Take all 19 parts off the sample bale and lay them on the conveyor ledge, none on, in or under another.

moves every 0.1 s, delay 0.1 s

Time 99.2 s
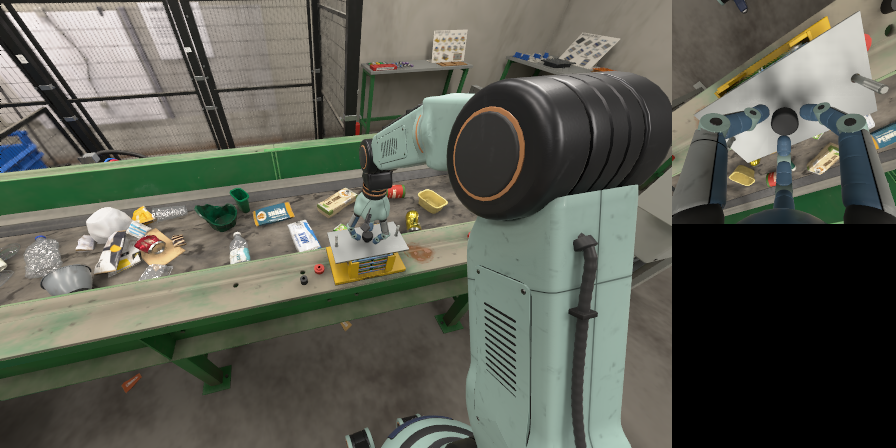C545 R524630368500600500431500573037t500475647i523514647m477514646e539524294

Rt500505500i495497500m504497500
Rt500501499i498499499m500499500
Rt500516492i480488488m517490490
Rt500526485i469481477m529483479
R500499500t500523488i472483481m526485483
R500495500t500523488i472482481m526485483
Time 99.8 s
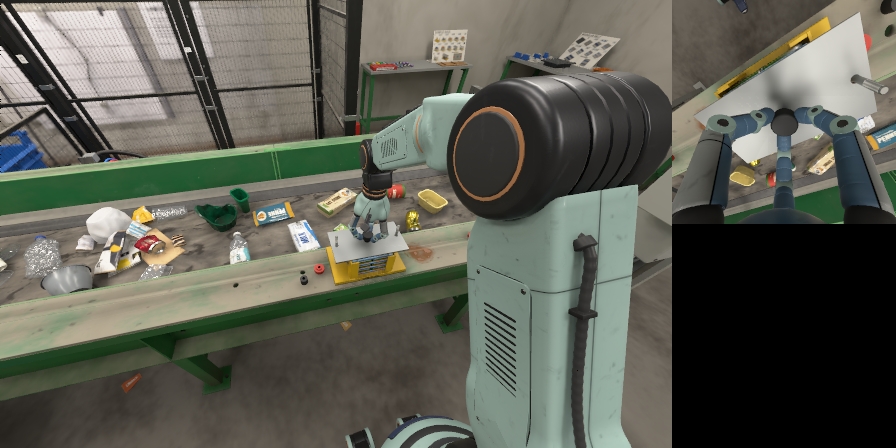C545 R524630367500600500431500573025t500480646i518511646m484510645e539524294

R500490500t500524487i471482479m527485481
R500485500t500527484i467480475m530483477
R500480500t500530482i465478471m533481473
R500479500t500532479i462476467m536479469
R500480500
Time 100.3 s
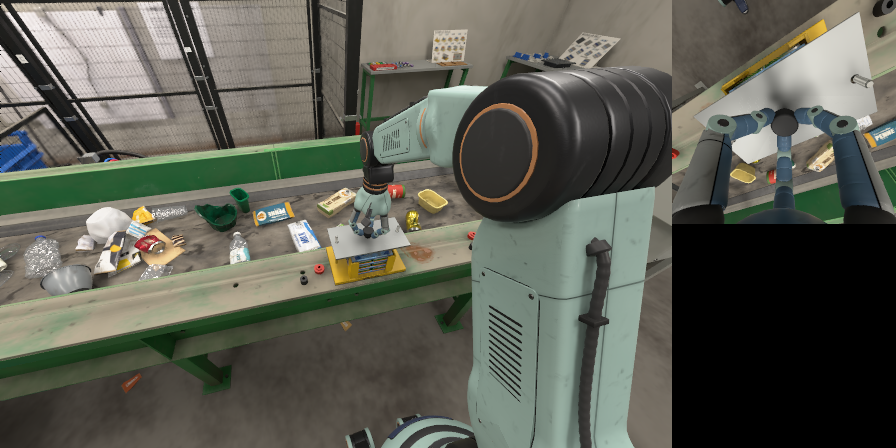C545 R524624367500600500431500573024t500480645i518511646m484510645e540523292

R500482500
R501482501t500532480
R504485502
R508489502
R507494501
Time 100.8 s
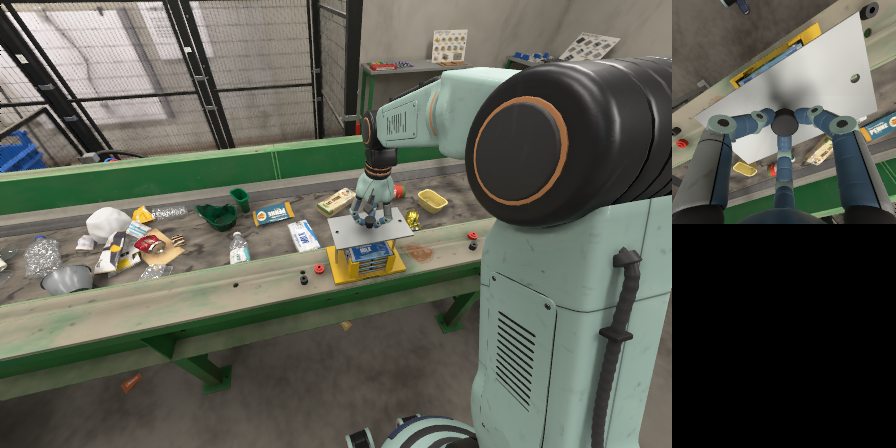C545 R524615368500600500431500573024t500480645i518511646m484510645e541521289

hold
hold
hold
R513498503
R527498506
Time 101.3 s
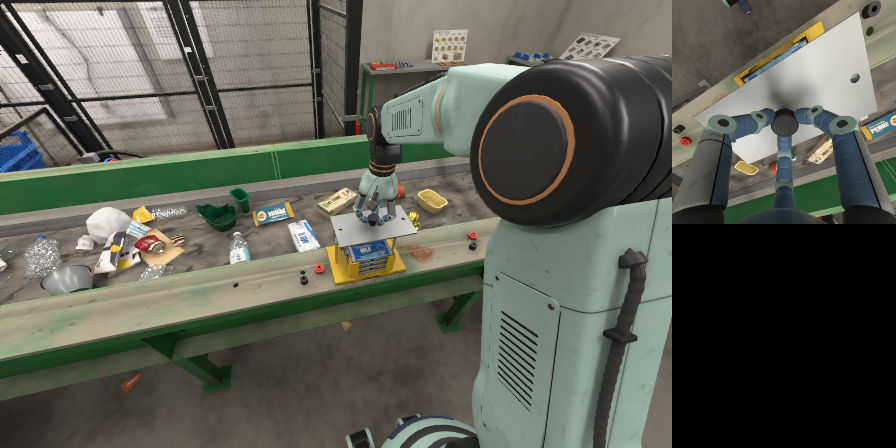C545 R526614368500600500431500573024t500480645i518511646m484510645e541521289

R540499509
R549499511
R552499512
R552499512
R553499511
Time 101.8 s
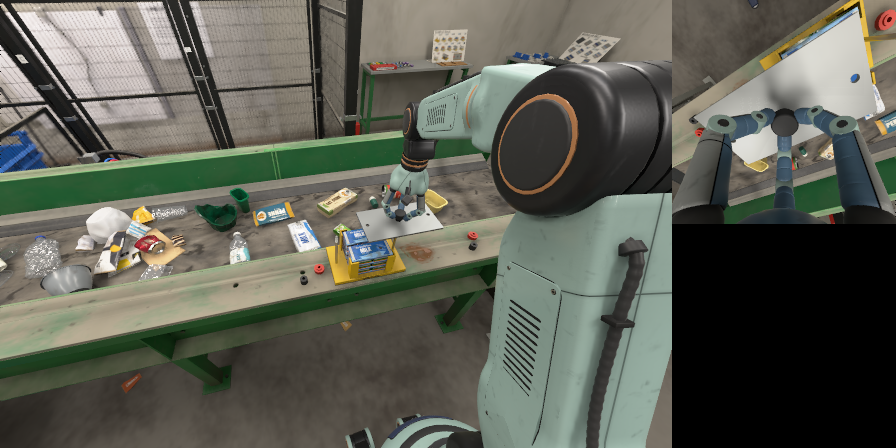C545 R548613373500600500431500573024t500480645i518511646m484510645e548522292

R552499511501500500500
R548499510
R540502509
R529513507
R519527504
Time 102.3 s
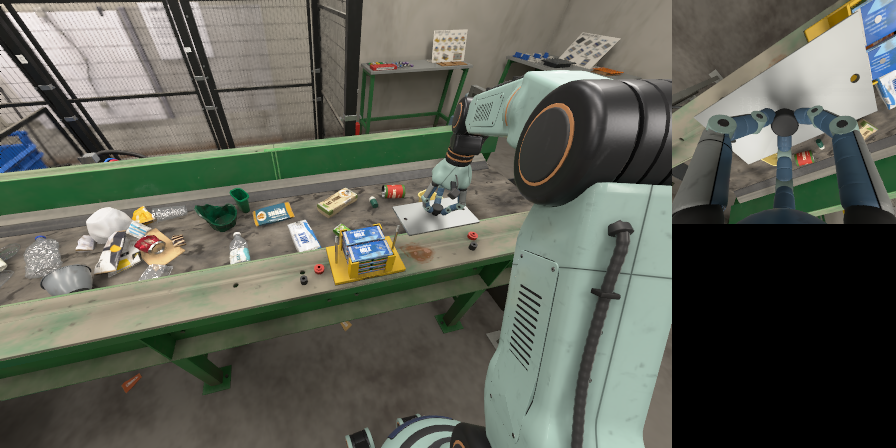C545 R574614379499600500431499573024t500480645i518511646m484510645e557527298

R510541502
R504548500
R501551500
R499548499
R499539499
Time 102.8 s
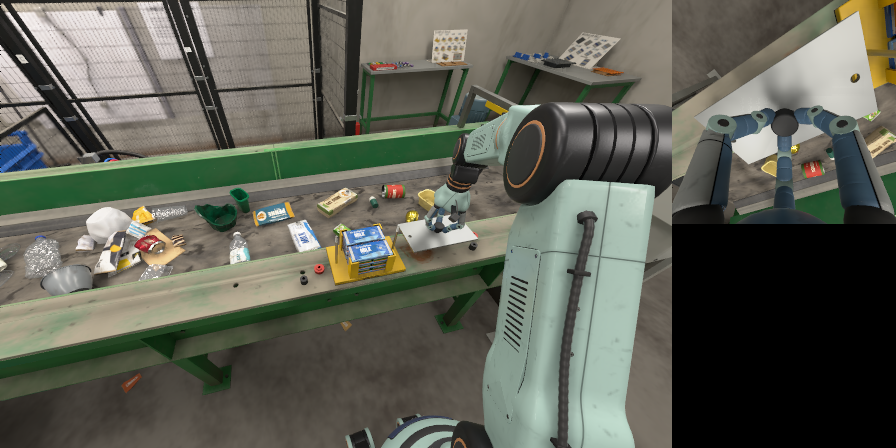C545 R580634380499600500431500573024t500480645i518511646m484510645e561534306

R499529499t500531480i463475467m535479470
R499518499
R500509500
R500504500
hold
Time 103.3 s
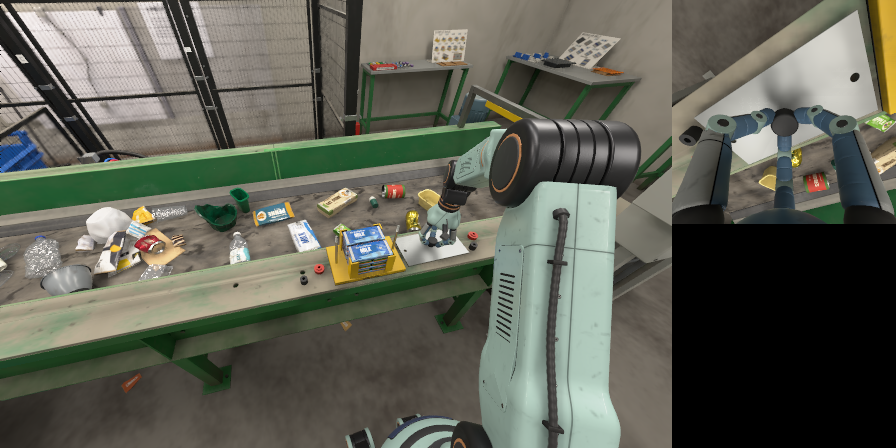C545 R580651380500600500431500572024t500480645i518511646m484510645e562539312

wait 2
R500499499t500517492i478485487m520488488
Rt500501500i499500500m501500500
R500499500t500498500i502501500m498501500
Rt500496500i503502500m497502500
Rt500492500i507504500m492504500
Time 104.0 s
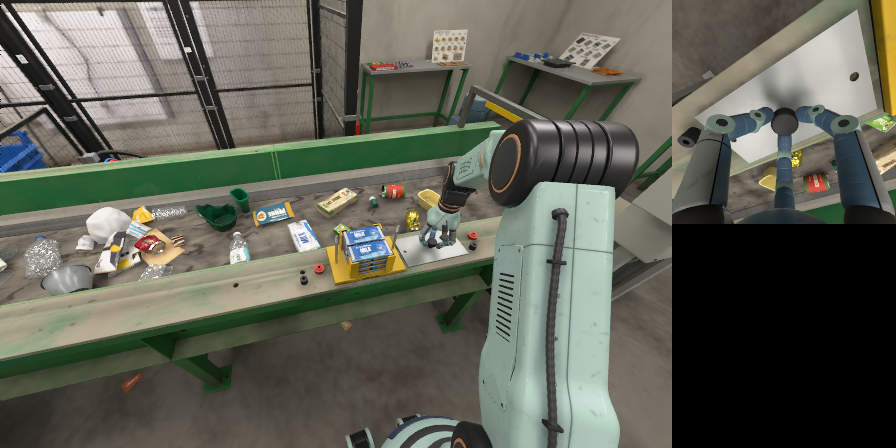C545 R580652380500600500431500573029t500478646i520512647m482511646e562539312

Rt500491500i507504499m491505500
Rt500494501i505502500m493503501
hold
R500495500
R500486500
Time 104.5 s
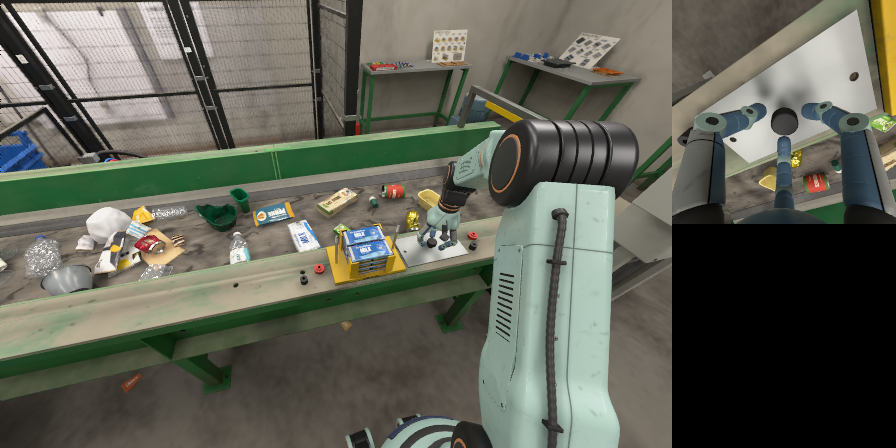C545 R580652380500600500431500573047t500468647i527516647m473515646e562539312

R506479502500501500500
R518478505500502500500
R534483510500505500500
R549493514500510500500
R557500516500514500500
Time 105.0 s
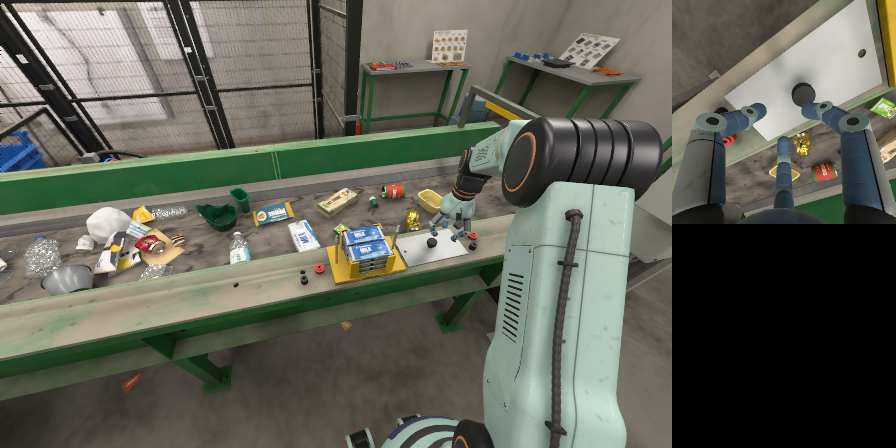C545 R591642383500600500436499577047t500469647i527516647m473515647e565538310

R559501517500515500500
R552502515500512499500
R543506512500508499500
R528507508
R513507503
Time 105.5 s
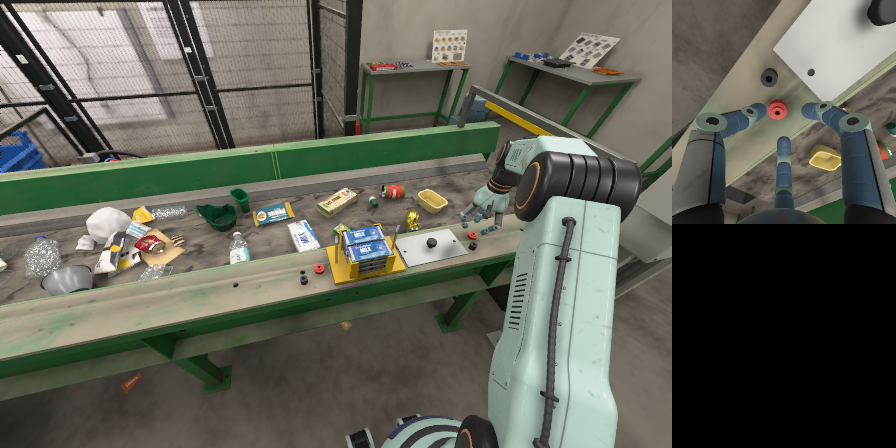C545 R618644391500600499453500588047t500469647i527516647m473515647e580553317

R502505501
R500502500
R500501500
hold
hold
R500512501
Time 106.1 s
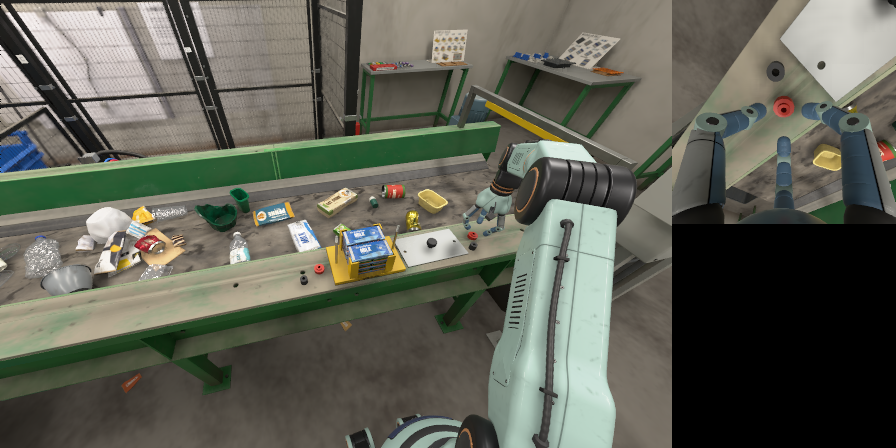C545 R620646391500600500453500588047t500469647i527516647m473515647e582556318

R501525502
R501526502
R501520501
R500511499
hold
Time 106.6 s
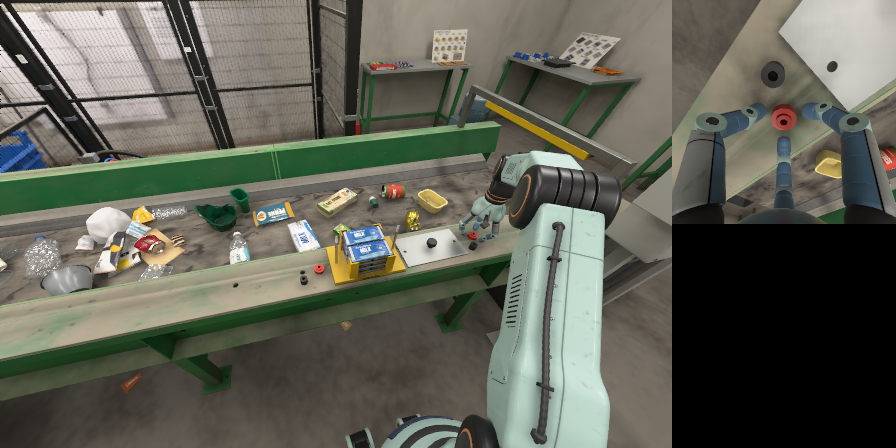C545 R620655392500600500453500588047t500469647i527516647m473515647e583561320

hold
hold
Rt500511500i490494500m509495500
Rt500507498i492496498m508496498
Rt500514495i484491493m517491493
Rt500518492i478488488m522487488
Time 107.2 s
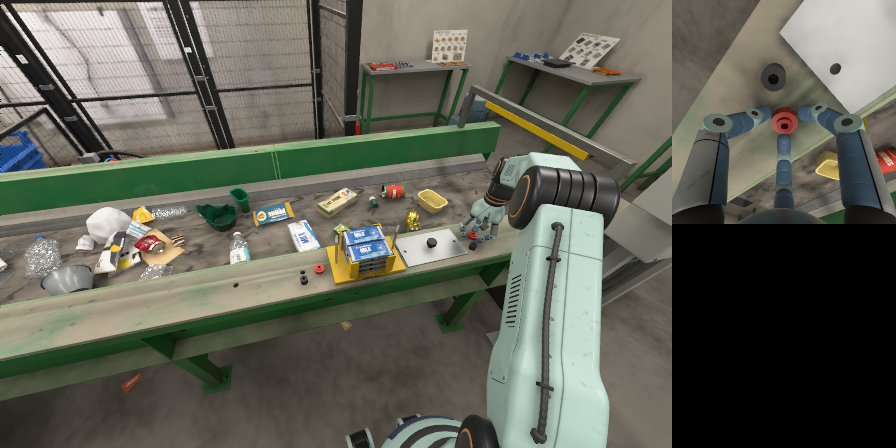C545 R620656392500600500453500588037t500474647i523513647m477513647e584561321

Ri482489491m518489491
Rt500514494i483491492
R500496500500501500500m518489490
R500490500i483491491
R497486502500509500500
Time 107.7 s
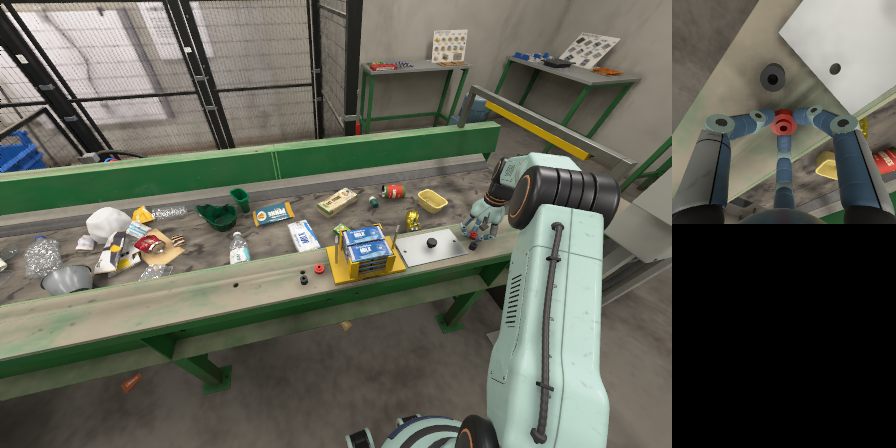C545 R620656392500600500454500589025t500480645i517510645m482510645e583561320

R492486505500523500500
R487489507500532500500
R485495508500535500500
R486503508500533501500
R489513507500526501500
